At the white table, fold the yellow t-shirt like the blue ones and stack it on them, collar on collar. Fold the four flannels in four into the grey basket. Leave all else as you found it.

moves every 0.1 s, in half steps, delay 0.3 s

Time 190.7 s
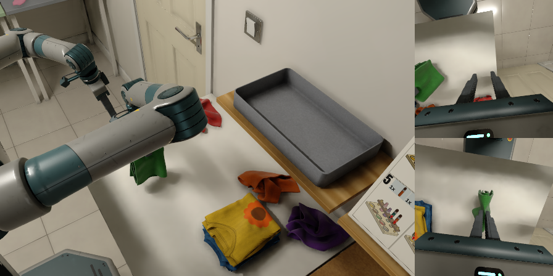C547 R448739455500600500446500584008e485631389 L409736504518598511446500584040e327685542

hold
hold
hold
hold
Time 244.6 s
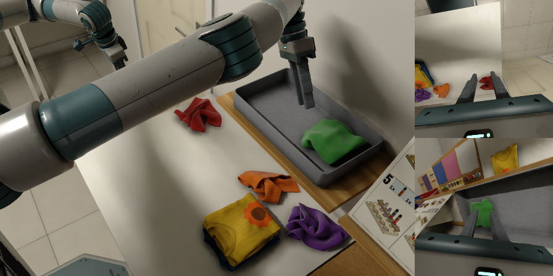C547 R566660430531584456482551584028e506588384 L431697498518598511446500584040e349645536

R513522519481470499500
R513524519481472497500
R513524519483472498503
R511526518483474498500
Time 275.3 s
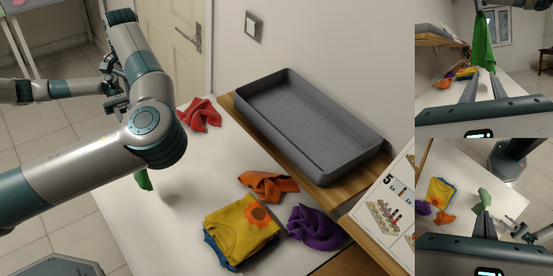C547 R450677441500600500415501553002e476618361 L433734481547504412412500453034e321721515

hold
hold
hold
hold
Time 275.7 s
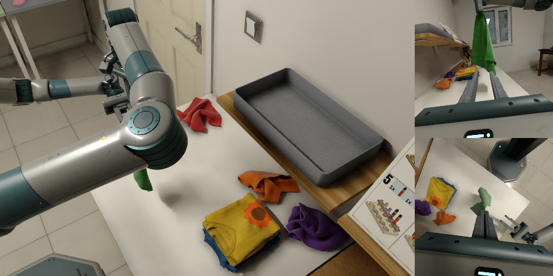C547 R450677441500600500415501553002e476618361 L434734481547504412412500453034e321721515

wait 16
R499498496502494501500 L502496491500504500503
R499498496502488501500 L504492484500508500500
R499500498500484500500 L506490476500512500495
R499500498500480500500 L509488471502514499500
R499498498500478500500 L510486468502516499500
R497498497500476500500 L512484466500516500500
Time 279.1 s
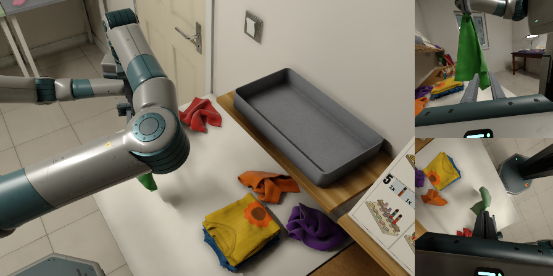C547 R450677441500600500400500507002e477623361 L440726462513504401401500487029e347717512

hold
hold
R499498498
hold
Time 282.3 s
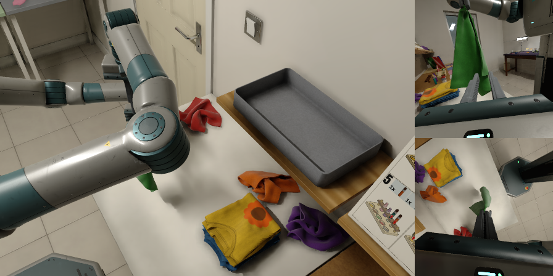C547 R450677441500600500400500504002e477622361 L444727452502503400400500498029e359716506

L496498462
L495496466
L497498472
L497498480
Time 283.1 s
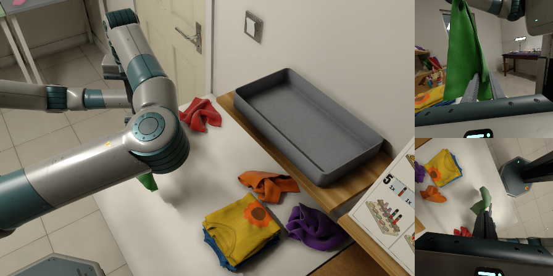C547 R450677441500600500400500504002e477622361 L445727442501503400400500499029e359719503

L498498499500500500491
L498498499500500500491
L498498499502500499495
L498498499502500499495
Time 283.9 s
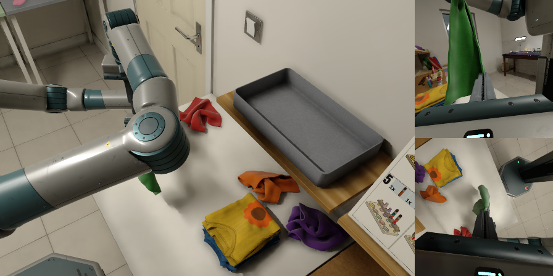C547 R450677441500600500400500504002e477622361 L445727442501504400400500499003e359719503

hold
hold
hold
hold
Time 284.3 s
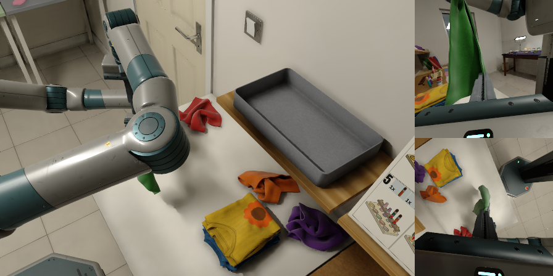C547 R450677441500600500400500504002e477622361 L445727442501504400400500499003e359719503

hold
hold
hold
hold
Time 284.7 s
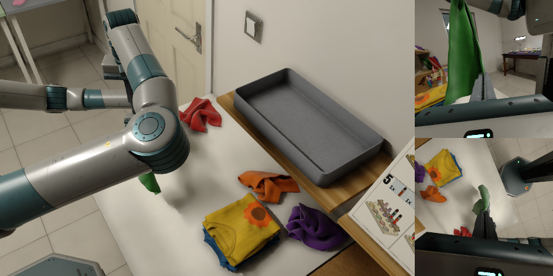C547 R450677441500600500400500504002e477622361 L445727442501504400400500499003e359719503

hold
hold
hold
hold
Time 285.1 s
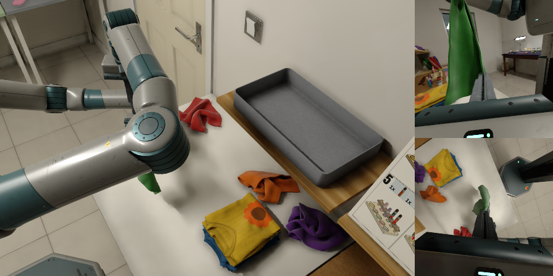C547 R450677441500600500400500504002e477622361 L445727442501504400400500499003e359719503

hold
hold
hold
hold
hold
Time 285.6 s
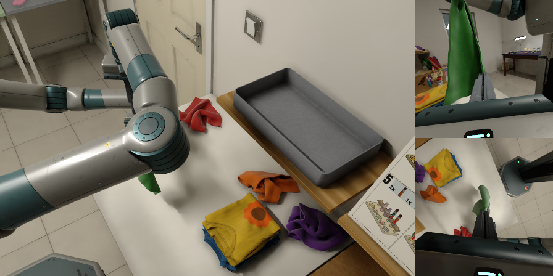C547 R450677441500600500400500504002e477622361 L445727442501504400400500499003e359719503

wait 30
L498500501
hold
L498498499
hold
hold
hold
hold
hold
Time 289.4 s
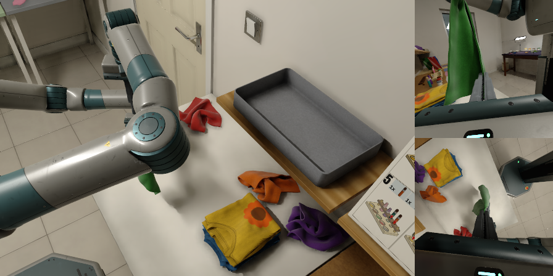C547 R450677441500600500400500504002e477622361 L444727442501504400400500499003e358719503

R497498497500504500500 L496498501502498501500
R497498497500512500500 L493498504507498502500
R497498495500518500500 L489500507509496504500
R497500495500520500500 L488498507511496503500
R498500492500522500500 L488498507513496503500e484484525
R498500492500524500500 L488498507514496505500e484482527
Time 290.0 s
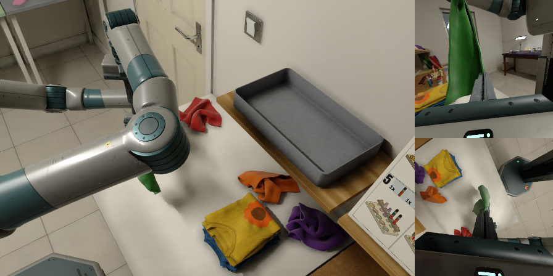C547 R450677441500600500400500509002e477622361 L444727443502507400400499498003e357719505

R498500492501526498500 L489498511516496504500
R498500492501528498500 L486498510516494504500
R497500490499530498500 L485496512516494504500
R497502490500532500500 L483498513518494506500
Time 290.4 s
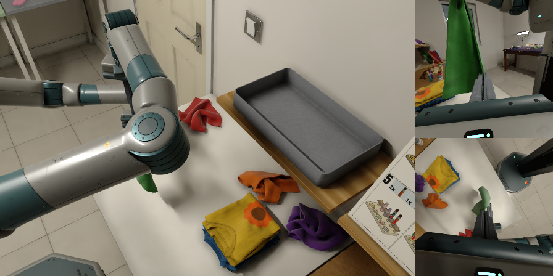C547 R450678440500600500402500522002e477621360 L442727444504514401400497495003e354716509

R497502488500534500500 L483496515518494506500
R499504488500534500500 L483496515518494506500
R499502488500536500500 L481496515518494506500
R498504486500536500500 L479494516520494507500
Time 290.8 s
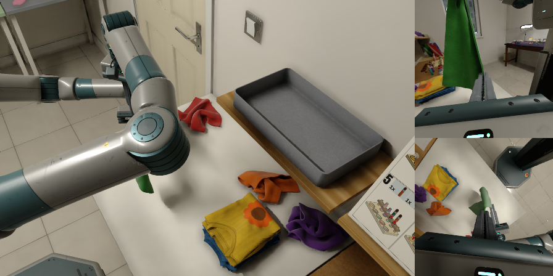C547 R450678439501600501408501539002e477620358 L440727447507524403401495491003e349713514

R498504486499538498500e499490490 L480494518522494506500
R498506486501540498500 L480492518522492506500
R500506485501540498500 L479492520522492506500
R500508484500542500500 L479492520522492506500
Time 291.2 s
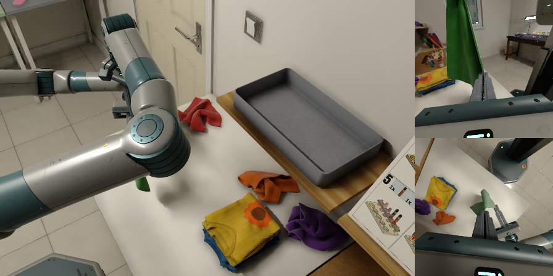C547 R450679437501600500416501555002e477620357 L437726449509534406401493487003e345709519

R502510483500542500500 L479490522523492508500
R502512483500542500500 L477490523523494508500
R499512482499544498500 L477488523523492508500
R499512482499544498500 L477486523525492508500
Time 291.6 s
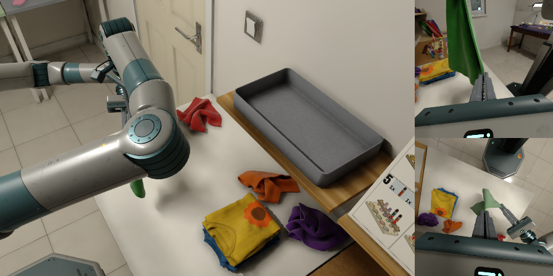C547 R450681435502600500434501575002e477618354 L433725453512547413402491481003e341703524

R499514482499544498500 L477484521525492508500
R499516482502544499500e503500487 L477482523525492508500
R499518482502544499500e503500487 L477482523525492508500
R499518482502546499500e501498489 L477480523525492508500
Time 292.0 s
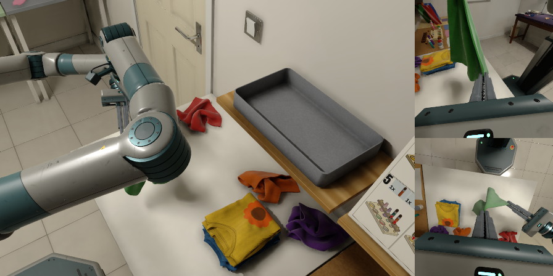C547 R450683432503600499452502588002e477618353 L430723457514558420403490476003e339696529

R498520484500546500500 L477478521525492508500
R498520484500546500500 L477478521525492508500
R496522485500544500500 L479478520525492508500
R496522485499544498500 L480478520525494508500
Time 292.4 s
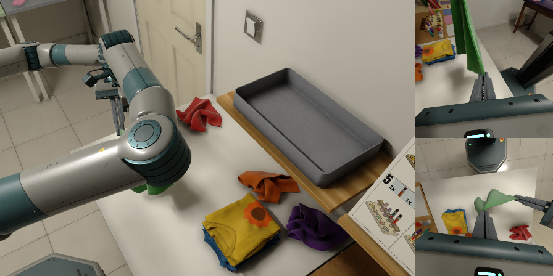C547 R451687429503600499479501598002e478617350 L426720461514571431405489469003e337689532

R496522486499544498500 L482478517525494508500
R497522488501544498500 L482476517525492508500
R495522489502542499500 L481478515523492508500
R495522489502542499500e501502496 L483478515523492508500
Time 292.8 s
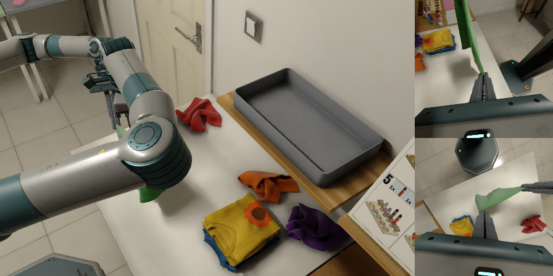C547 R450690428503600498501502600002e478618349 L423717465514579441407490465003e337682534

R495520489500540500500 L483478513522494506500
R495520491499540498500 L485478512522494506500
R494520491499538498500 L485480512522492506500
R492520492499538498500 L487480512522492506500
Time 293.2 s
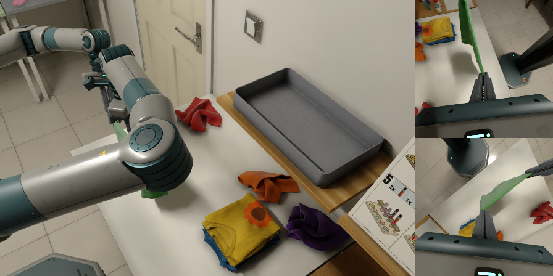C547 R450694426503600498529501596002e478618349 L420714468513588454409491459003e339676536

R492518494500538500500 L488482509520492507500
R492516494500536500500 L488482507520494507500
R495516495502534499500 L488482507519494507500
R493514496501532498500 L489482507518494506500
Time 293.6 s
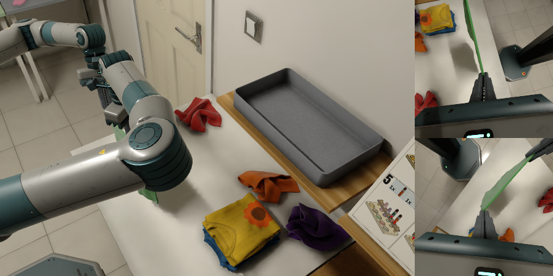C547 R449698425504600497549501587002e478619349 L418711470511593466412494454003e342671536

R493514496499532498500 L489484507518494506500
R493512496499530498500 L489486507518494506500
R493512496500530500500 L489486507516496506500
R495510495500528500500e499498504 L491488505516496504500
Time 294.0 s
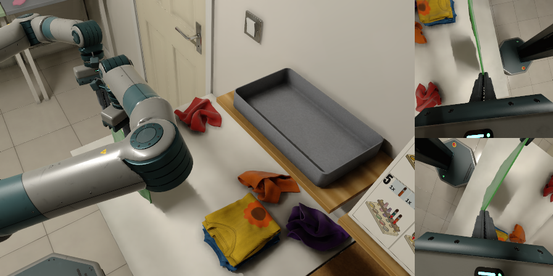C547 R448701425503600497563500578002e478619350 L417708471509596475413495451003e345666536

R495510495500526500500 L490488503514496505500
R495508495499524498500 L490490503514496505500
R495508495499522498500 L491490505514496505500
R495508497499518498500 L493490504511496503500
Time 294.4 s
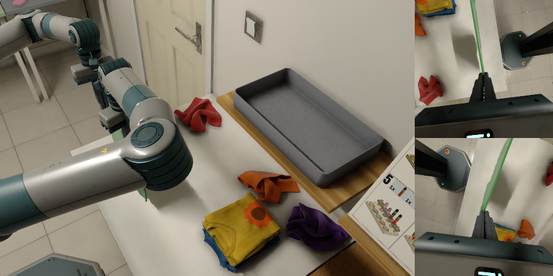C547 R447703425503600496576501564002e478619351 L416706473507599485415498448003e349663535

R497504497500512500500 L495492503509496502500
hold
L496498501502500501500
hold
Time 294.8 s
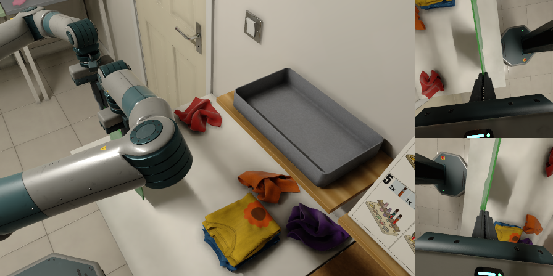C547 R446704425503600496583500556002e478619351 L415705473505599491416500446003e351660534

hold
hold
hold
hold
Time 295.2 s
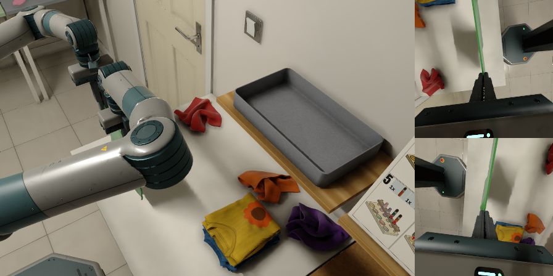C547 R446704425502600496584500555002e478619351 L415705473505600492416500446003e352660534

hold
hold
hold
hold
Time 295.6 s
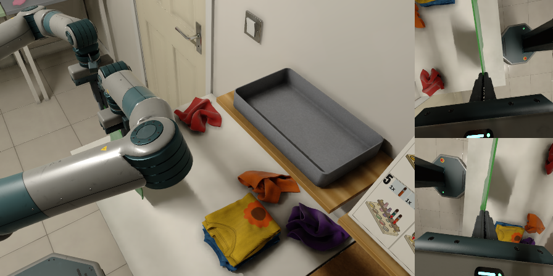C547 R446704425502600496584500555002e478620351 L415705473505600492416500446003e352660534

hold
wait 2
R499512496500500500500 L498510499
R499524498 L499524498
R502536499502502501500 L502536499
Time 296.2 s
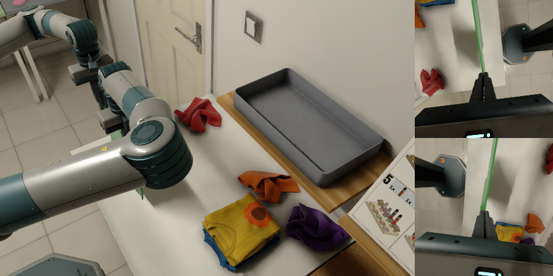C547 R446704425502600496584500555002e478620351 L415705473505600492416500446003e352660534

R504538501505502503500 L504542501
R507540504 L504544501
R512540505 L507544502499498498500
R522538511 L515544508
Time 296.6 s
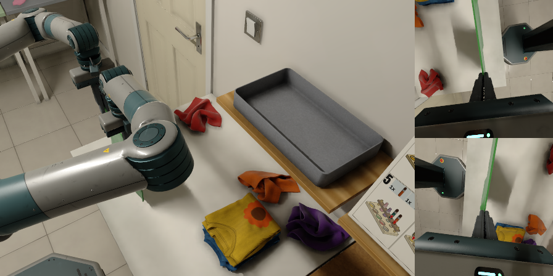C547 R446709425501600498584500554002e479623351 L415710473505600492416500446003e352663534

R529538517 L523542517
R540536525 L536542526500500500500
R547538529e503528518 L543540530e511516493
R550540530e501528518 L548540533e511512493
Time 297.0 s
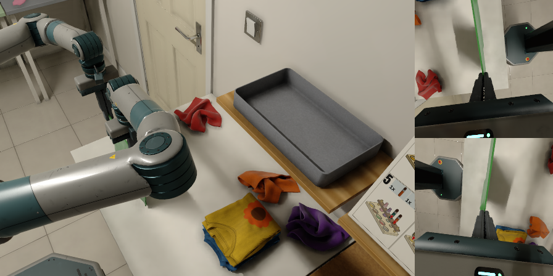C547 R449716427500600499584500554002e480628352 L417717475505600492416500445003e351668534

R550542530502500499500e501530520 L548542533
R549542528 L548544533
R549542528 L550546532
R549544528 L550546532
